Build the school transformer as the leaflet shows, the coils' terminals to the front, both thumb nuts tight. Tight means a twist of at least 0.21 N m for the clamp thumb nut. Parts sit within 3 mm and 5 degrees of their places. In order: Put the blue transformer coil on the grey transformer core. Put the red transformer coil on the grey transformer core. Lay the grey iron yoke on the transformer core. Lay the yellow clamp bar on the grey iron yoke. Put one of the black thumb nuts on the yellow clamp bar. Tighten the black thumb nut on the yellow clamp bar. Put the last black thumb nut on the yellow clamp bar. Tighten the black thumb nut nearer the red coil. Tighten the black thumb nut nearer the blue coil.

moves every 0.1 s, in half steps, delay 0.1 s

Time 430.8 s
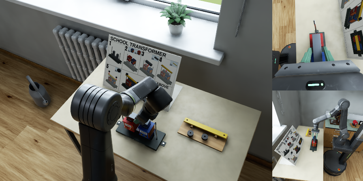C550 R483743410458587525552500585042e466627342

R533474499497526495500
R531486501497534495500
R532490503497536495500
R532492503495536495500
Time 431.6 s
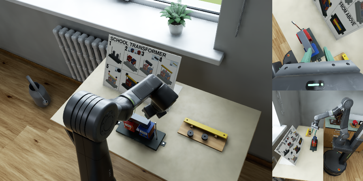C550 R499736411478591536586501550042e464624334

R533502501495536497500
R533504501495536497500
R531504501495538497500
R531506499495538497500
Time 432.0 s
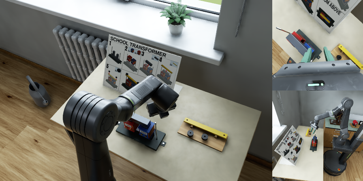C550 R505736411489592537596501528042e464624334

R531508499494536499500
R531510499494536499500
R531510499494536499500
R531510499494536501500
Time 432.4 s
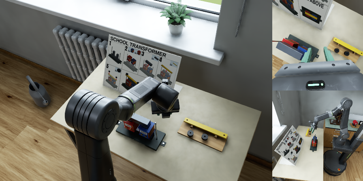C550 R513738411501594534600500496042e465625337

R531510499494536501500
R531510499494536501500
R529510498494536501500
R529510496494536501500
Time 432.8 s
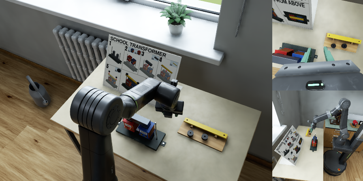C550 R519741411508596528596500472042e467626340

R529510496496536501500
R529512498496536501500
R529510498495536503500
R527510498495538503500
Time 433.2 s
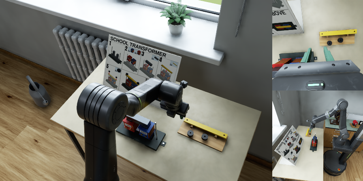C550 R526743411513597521585500447042e470629345

R528510496495538503500
R528510496495536503500
R529510498497536503500
R527510498497536503500
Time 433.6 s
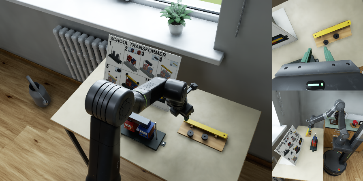C550 R533746411516598513564500423042e475632351

R527510498497536505500
R527510498497536505500
R527510498497536505500
R525510497499536504500
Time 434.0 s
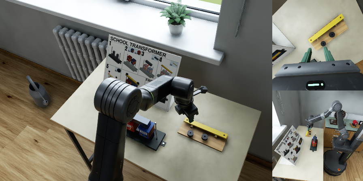C550 R539748410514599507543500410042e478635354

R527508498499536504500
R527508498499536506500
R527510500499536506500
R525512499499536506500
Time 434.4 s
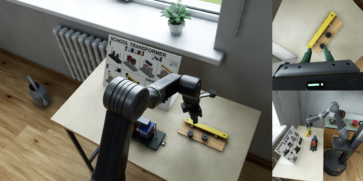C550 R546751410511599501513500401042e485640358

R525510499501536506500
R523510499501536506500
R521512498501536504500
R518516500501536504500
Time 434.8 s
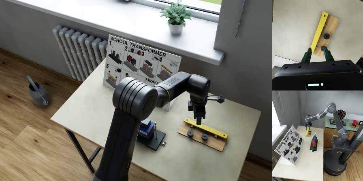C550 R551754410506600499485500401042e490644361

R515516499503536505500
R510520500503534505500
R508520500501532504500
R506522499501526504500
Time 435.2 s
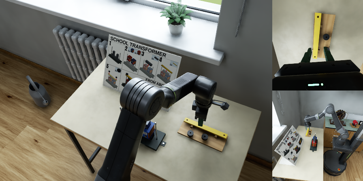C550 R554758410503600499461500408042e493647362

R502524498502518502500
R500518498502510500500
hold
R498500500
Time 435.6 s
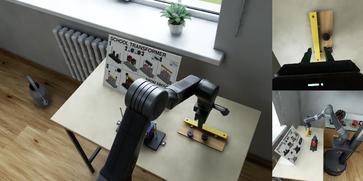C550 R555763410500600500448500415042e496650364

hold
hold
R497512503
R496524509500498500500
R496524509
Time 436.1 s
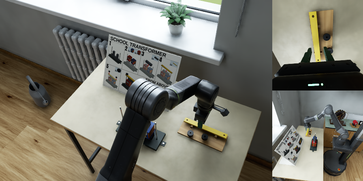C550 R555765411500600500448500414042e497652366

R497520503
R498520500
R498520500
R498518500
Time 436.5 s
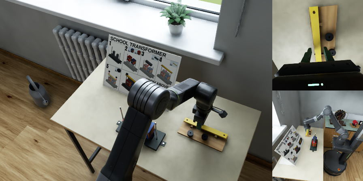C550 R555770412500600500449500414042e498654367

R498514498
R498508498
hold
hold
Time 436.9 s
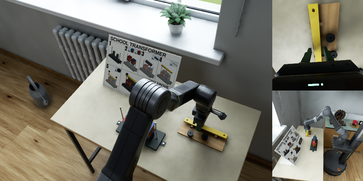C550 R555773412500600500449500414042e498655368

R500498500500500500460
R500498500500500500460
R498498500502500500460
hold
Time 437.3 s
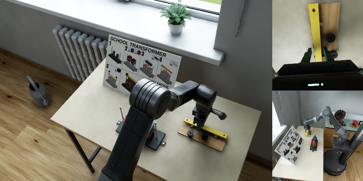C550 R555773412500600500449500414024e498655368

R498498498500500500477
hold
R500496500
R500484500
R498468498
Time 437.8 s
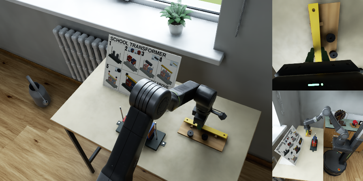C550 R555772412500600500449500414024e498654368

R498452498
R498444500
R498450500
R498464500
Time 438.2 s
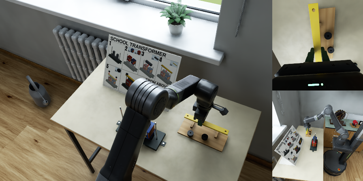C550 R555761412500600500449500414024e495650364

R500480500
hold
hold
hold
R480488498
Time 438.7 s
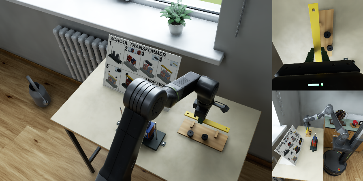C550 R555759413500600500449500414024e495649364

R457476499
R434462500
R418456498
R410452499
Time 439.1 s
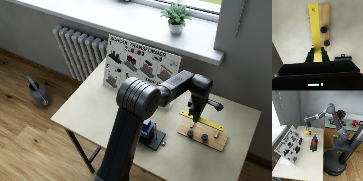C550 R547754413500600500449500414024e489644361

R408450498
R408450500
R408450500
R408450498
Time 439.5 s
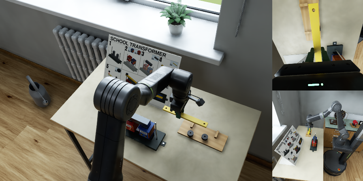C550 R524743413500600500449500414024e472632352

R408448498
R406450498
R406454500
R404464499
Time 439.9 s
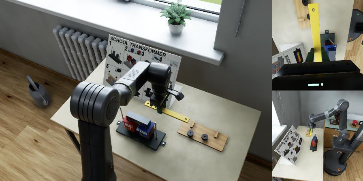C550 R506733413500600500449500414024e463627345

R400476499
R402488499
R414500500
R443514498
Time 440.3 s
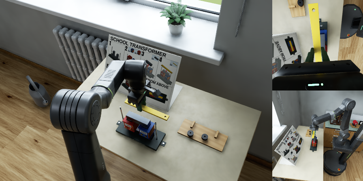C550 R484728413500600500449500414024e454624338

R472522498
R492516498
hold
hold
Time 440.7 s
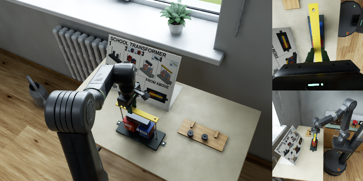C550 R476731413500600500449500414024e451624339

R500498500
R500500500
R500512498
R499522496498498498500
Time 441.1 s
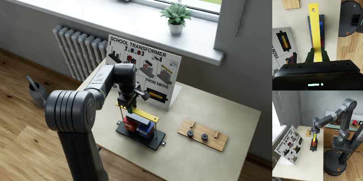C550 R476733413500600500449500414024e452624339

R498520498
R500514498
R500512498
R500514498
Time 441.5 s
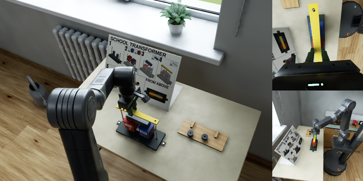C550 R476736413501600499450500414024e452625341

R500520498
R500524498
R500522498
R500516498
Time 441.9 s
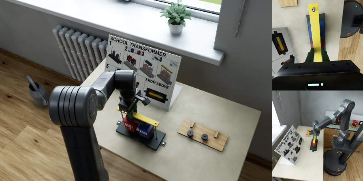C550 R476742413501600499449500414024e452626345

R500508498
hold
hold
R500504498503500503500
R500502498503500505500
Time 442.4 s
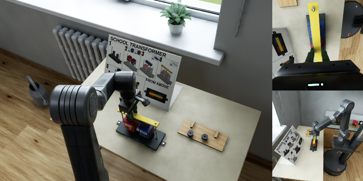C550 R476742413501600499449500414024e452626345

R500502500503500507500
R500502500503500507500
R500502500503500505500
R500502500503500505500
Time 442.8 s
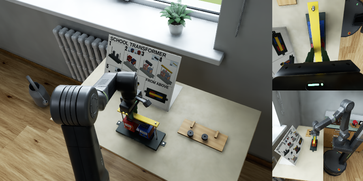C550 R476742413498600501449500414024e453626345

hold
hold
R498502498
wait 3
R499502496502502502500
